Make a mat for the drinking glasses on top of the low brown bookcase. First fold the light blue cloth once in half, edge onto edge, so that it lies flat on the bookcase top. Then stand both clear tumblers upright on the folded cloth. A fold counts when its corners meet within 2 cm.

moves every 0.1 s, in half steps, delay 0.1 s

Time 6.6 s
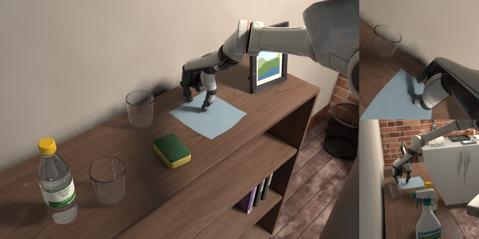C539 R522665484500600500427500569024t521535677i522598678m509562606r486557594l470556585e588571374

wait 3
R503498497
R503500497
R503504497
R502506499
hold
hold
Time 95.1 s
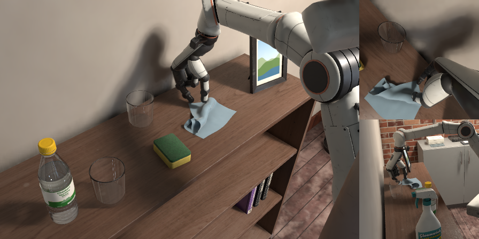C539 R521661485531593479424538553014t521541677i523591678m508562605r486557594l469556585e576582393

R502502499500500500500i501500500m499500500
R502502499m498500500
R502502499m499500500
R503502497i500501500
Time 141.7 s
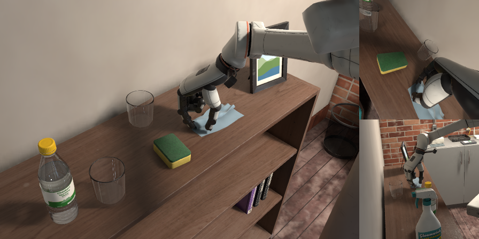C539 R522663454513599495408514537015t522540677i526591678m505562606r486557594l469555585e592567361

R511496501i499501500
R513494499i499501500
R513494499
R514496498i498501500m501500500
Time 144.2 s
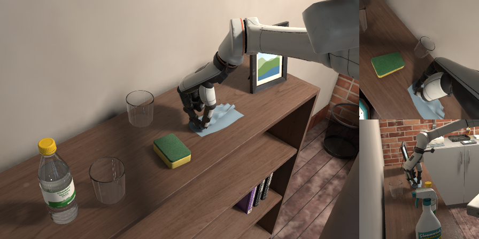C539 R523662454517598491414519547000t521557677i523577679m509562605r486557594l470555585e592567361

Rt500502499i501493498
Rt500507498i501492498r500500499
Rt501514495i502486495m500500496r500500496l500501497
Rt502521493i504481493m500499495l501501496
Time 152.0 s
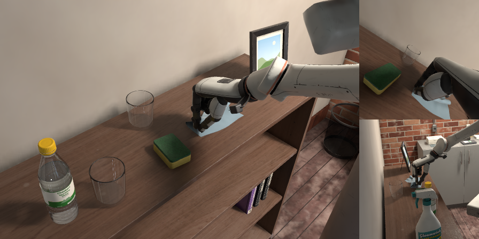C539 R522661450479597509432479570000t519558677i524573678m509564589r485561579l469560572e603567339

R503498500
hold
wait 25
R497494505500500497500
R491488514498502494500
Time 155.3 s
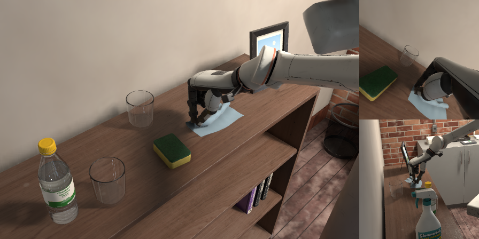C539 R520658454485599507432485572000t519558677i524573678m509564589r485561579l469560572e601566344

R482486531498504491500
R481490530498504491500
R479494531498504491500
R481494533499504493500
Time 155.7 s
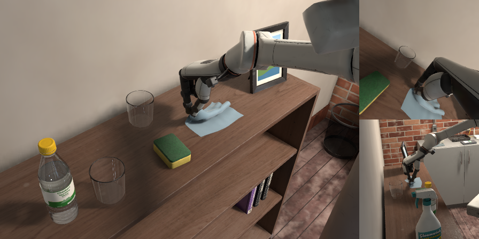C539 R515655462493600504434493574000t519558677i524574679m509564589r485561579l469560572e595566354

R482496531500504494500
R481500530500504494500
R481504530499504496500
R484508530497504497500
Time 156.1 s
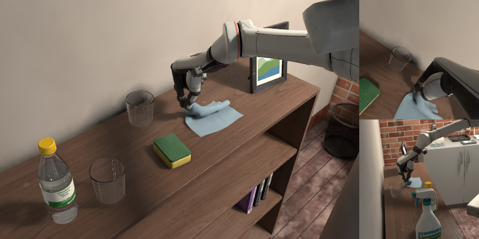C539 R511655469498600502436497576000t519558677i524574679m509564589r485561579l469560572e590568362

R483510529497504497500
R480512526497504497500
R480516523499504498500
R479518521499504498500
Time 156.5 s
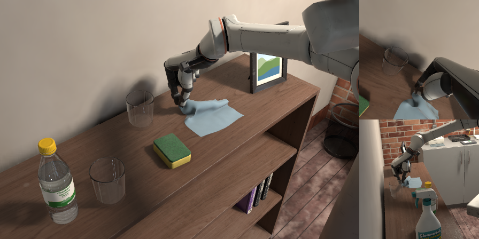C539 R506658476501600499438501578000t519558677i524574679m509564589r485561579l469560572e585570370

R482516516499502498500
R488512511499500498500
R494504505
hold
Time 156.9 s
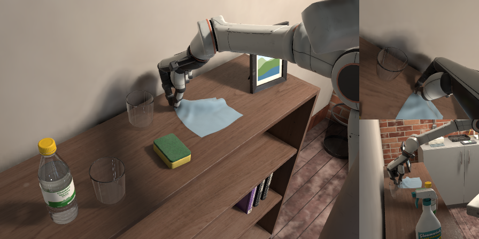C539 R503662479502600497439504579000t519558677i524574679m509564589r485561579l469560572e582572374

hold
hold
R507496499500494500500
R513492499501488502500
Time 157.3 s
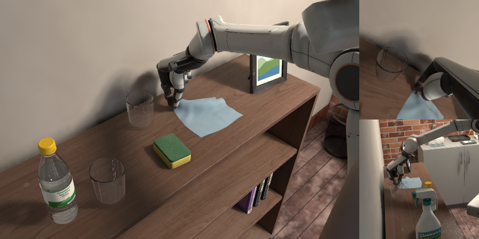C539 R503662479502600497438503579000t519558677i524574679m509564589r485561579l469560572e581572374

R523488502503482503500
R530486501503476503500
R533486501503472503500
R534488502501472504500
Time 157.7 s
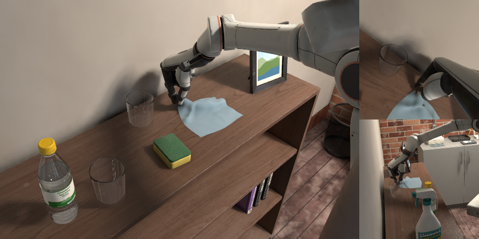C539 R506660480501600500429501570000t519558677i524574679m509564589r485561579l469560572e584571374

R538492501502472509500
R543496500505474512500
R545498500505474512500
R543498500505476512500
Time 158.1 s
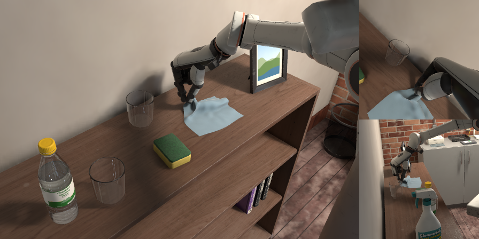C539 R515658480495600504414494551000t519558677i524573679m509564589r485561579l469560572e589570374

R541500496504482510500
R540500489502488509500
R535502480502498506500
R532502472500506503500
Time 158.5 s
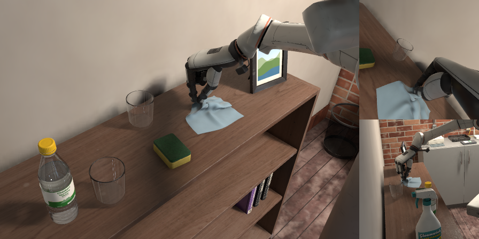C539 R522658480488599506409486540000t519558677i524573679m509564589r485561579l469560572e591570373

R528502468498508501500
R528502468501508502500
R529502469501508502500
R527500471500508500500
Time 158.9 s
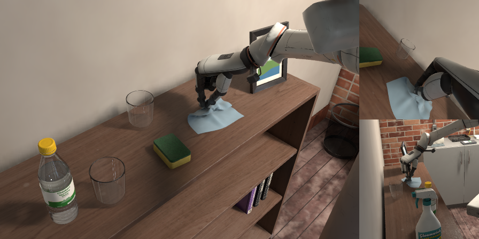C539 R529659473485599508412483545000t519558677i524573679m509564589r485561579l469560572e595567362

R521500476500508500500
R517500483500506500500
R511500491
hold
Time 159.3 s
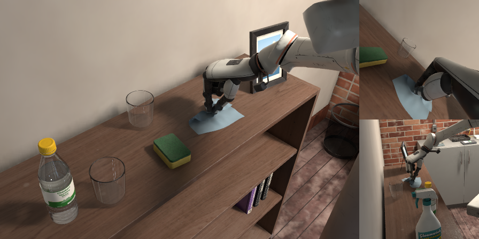C539 R533660468485598509415482550000t519558677i524573679m509564589r485561579l469560572e597567356

hold
hold
R502500490498504501500
R501500483498508501500
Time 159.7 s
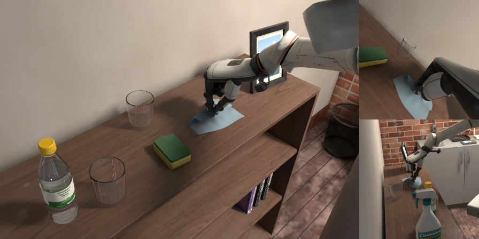C539 R533660468485599509415483550000t519558677i524573679m509564589r485561579l469560572e597566356

R500500476500510500500
R499502472500510500500
R498502470500510500500
R496502471500510500500
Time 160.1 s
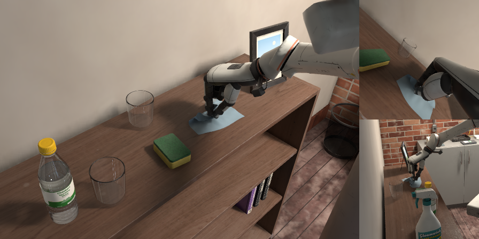C539 R533660463486598510419483556000t519558677i524573679m509564589r485561579l469560572e599566349

R495502470500508500500
R495502470500508500500
R495500476500506500500
R497500481500504500500
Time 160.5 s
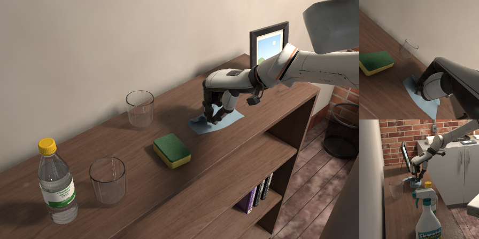C539 R531661457486598510423483561000t519558677i524573679m509564589r485561579l469560572e600566344

R498500489
hold
hold
hold
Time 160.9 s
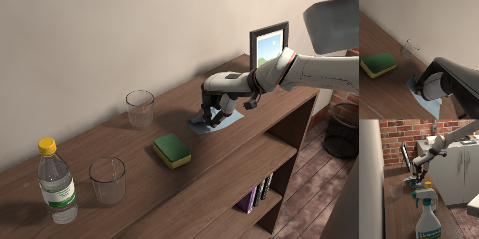C539 R530661455486598511424483562000t519558677i524573679m509564589r485561579l469560572e601566341

hold
R502500499
R495500497498502501500
R488498492498504501500
R482498489498504501500
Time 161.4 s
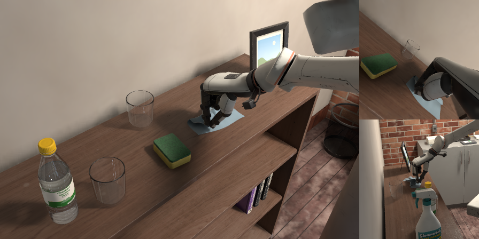C539 R529661455486599510425483563000t519558677i524573679m509564589r485561579l469560572e601566342

R478498487497504503500
R477498489497504503500
R478498490
R479498492500504503500
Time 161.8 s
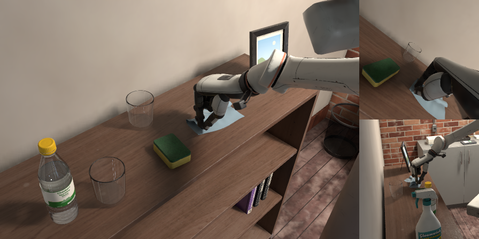C539 R524661452485599509427483566000t519558677i524573679m509564589r485561579l469560572e602566342

R478498490498504504500
R479496492
R483496493498502501500
R492498497
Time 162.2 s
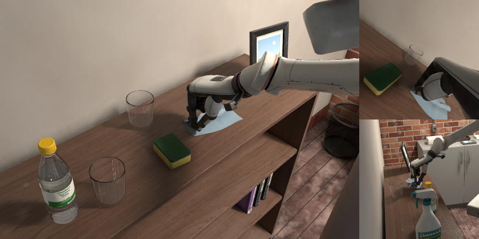C539 R519661450484598508429483568000t519558677i524573679m509564589r485561579l469560572e602566342

R499498498
R502498499
hold
R502498499
R500490500500502500500
R498478504497506497500
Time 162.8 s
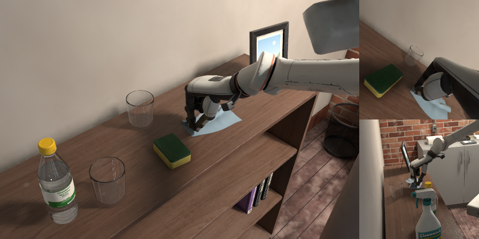C539 R518661450484598508429483568000t519558677i524573679m509564589r485561579l469560572e602566342

R495466507498510494500
R492458512496512493500
R487456519496514493500
R483462526496516490500
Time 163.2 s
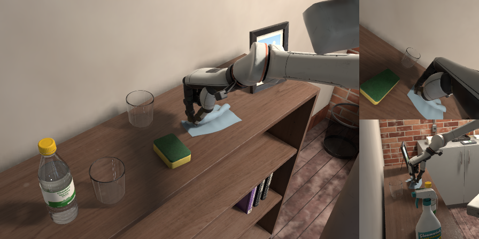C539 R517655452488599507433487573000t519558677i524573679m509564589r485561579l469560572e602566342

R479470531498516491500
R476474537498516494500
R476484540498514494500
R475492541498514494500
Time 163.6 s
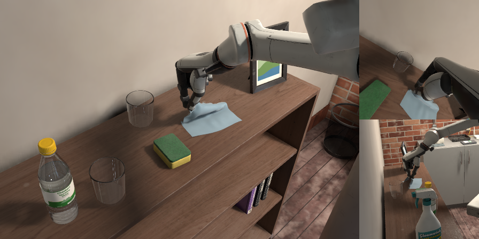C539 R512647460495600504443493582000t519558677i524574679m509564589r485561579l469560572e597566351

R475500541496514495500
R476504540497512497500
R479510540497510497500
R479514537499510498500
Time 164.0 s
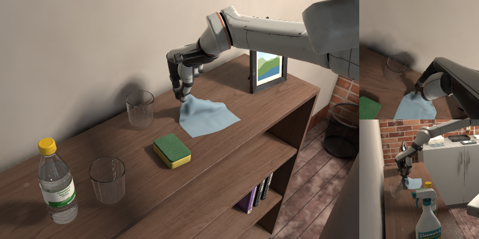C539 R507647468498600502450498587000t519558677i524574679m509564589r485561579l469560572e591567359

R484512530500508500500
R490508519500506500500
R497502508
hold
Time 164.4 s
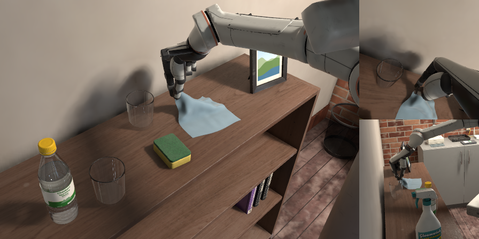C539 R503651475500600499456501590000t519558677i524574679m509564589r485561579l469560572e585569367

hold
hold
R505498488
R509496476502498499500
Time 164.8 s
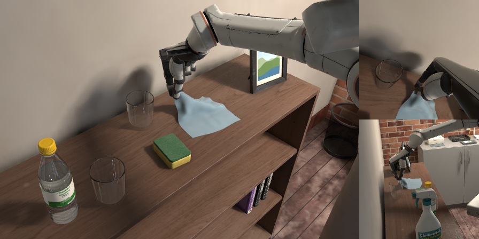C539 R503651475500600500456500590000t519558677i524574679m509564589r485561579l469560572e585569367

R512494463502496499500
R516498454500494500500
R522504452500492500500
R524510455500494500500
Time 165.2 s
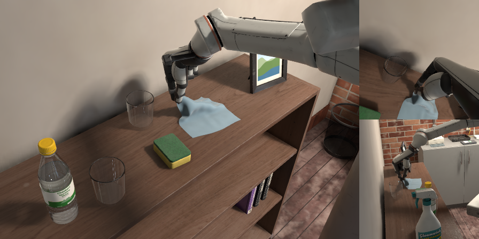C539 R506650467500600501453499588000t519558677i524574679m509564589r485561579l469560572e590567359

R524518460499496498500
R522524467499496498500
R520528474
R517528480
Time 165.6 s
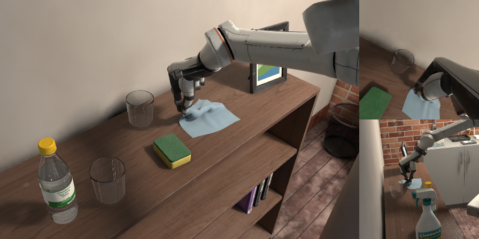C539 R510655459500600501449499586000t519558677i524574679m509564589r485561579l469560572e595566353

R514524485
R509518489
R508510493
hold
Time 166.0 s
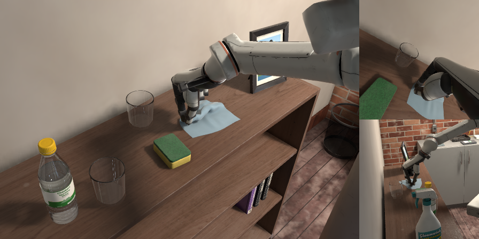C539 R513660456500600501450499586000t519558677i524574679m509564589r485561579l469560572e596566352

hold
hold
R505500496
R505502490501500502500
R507502486503500503500
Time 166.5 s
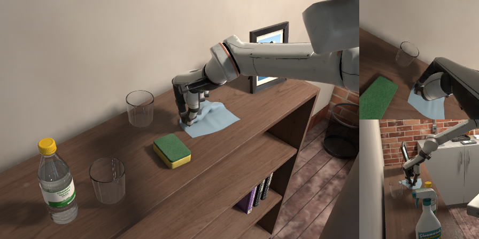C539 R513661455500600501450499586000t519558677i524574679m509564589r485561579l469560572e596566351

R508502485503500503500
R508502488
R506502489500500503500
hold
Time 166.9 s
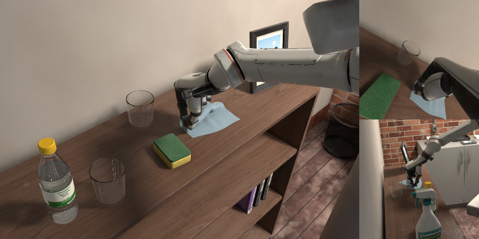C539 R514661452499600502450497586000t519558677i524573679m509564589r485561579l469560572e599566349

R503500497
hold
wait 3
R500500497
R499504496499500498500
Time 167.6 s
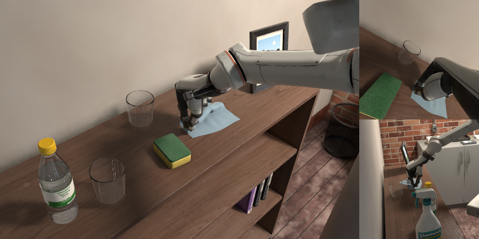C539 R514662452498600502450497586000t519558677i524573679m509564589r485561579l469560572e599566348

R496506495497498497500
R496504495497498497500
hold
hold
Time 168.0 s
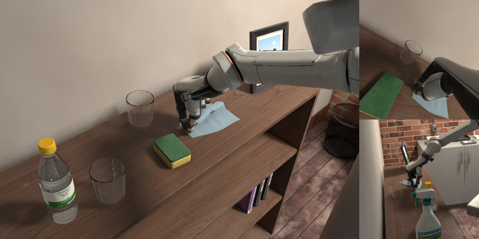C539 R513663451500600501449499586000t519558677i524574679m509564589r485561579l469560572e598566350

R503498495t503511496i501491496m500499504r500499502l501499502
R506500492t503497499i499504499m500497510r500499505l501498504
R508500491t503488500i498511500m500500511r500497512l501497510
R508498491t503485500i498517501m500499513l501498506
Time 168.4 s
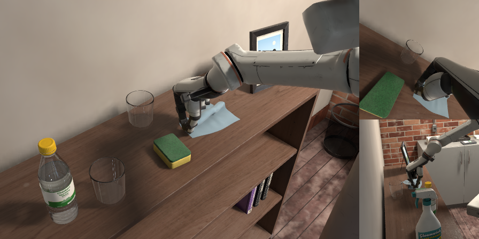C539 R514663450500600501449499586000t519557676i523576678m509562595r486559583l469558575e599566349

R508496491t501487500i498513500l500499503
R508498491t500495500i499505500r500500503l500500502
Rr500500503
Rr500500502
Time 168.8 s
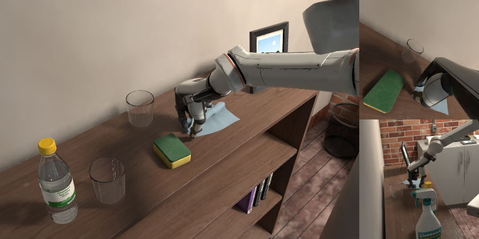C539 R515663448500600501449499586011t522543676i522589678m509562606r486557592l469556581e600566347

Rl501500502
hold
Rt500501500
Rl500499501
R503498500499500498500
R503490500497500497500
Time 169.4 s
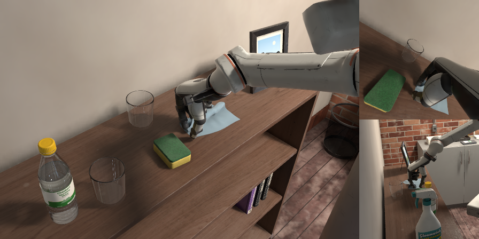C539 R515663448500600500449500586009t522545676i522589678m509562606r486557594l469556584e600566347

R501480502495500497500
R500468503492500497500l501500500
R498464504489498494500t499502500i500496500
R498468515488498492500t500504500i501494500
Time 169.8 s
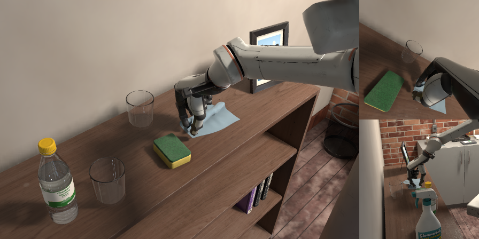C539 R515658448503600496449505586009t522545676i522588678m509562606r486557594l470555584e598566349

R497478527485498492500t500504500i501494500
R496486532485498492500t500504500i501494500
R495490534488498492500t499503500
R497492527491498492500t499503500
